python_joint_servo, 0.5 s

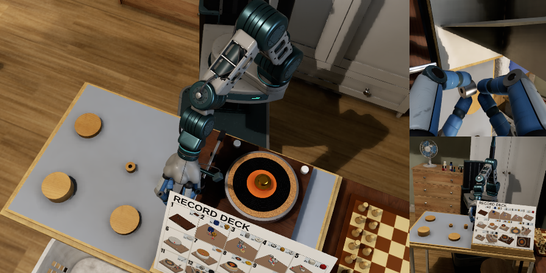R joints -55 96 19 114 -13 10 31, 587 -144 904, 59 -22 -78, 27 -86 45, 21, tips 0 -27 157, 13 0 151, 0 13 151, -26 0 157. Torso joints 527. Base. Camera 950 -46 2053, -45 -2 -89, -7 100 1
arm.servo_j([-0.952, 1.678, 0.338, 1.981, -0.234, 0.168, 0.536])
arm.gripper.move(0.021)
arm.move_thumb(0.000, -0.027, 0.157)
arm.move_index(0.013, 0.000, 0.151)
arm.move_middle(0.000, 0.013, 0.151)
arm.move_ring(-0.026, 0.000, 0.157)
torso.move(0.527)
base.move(0.000, 0.000, 0.000)

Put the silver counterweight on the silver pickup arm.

arm.servo_j([-1.027, 1.669, 0.305, 2.067, -0.207, 0.108, 0.559])
arm.gripper.move(0.006)
arm.move_thumb(0.000, -0.017, 0.153)
arm.move_index(0.012, 0.000, 0.151)
arm.move_ring(-0.011, 0.000, 0.151)
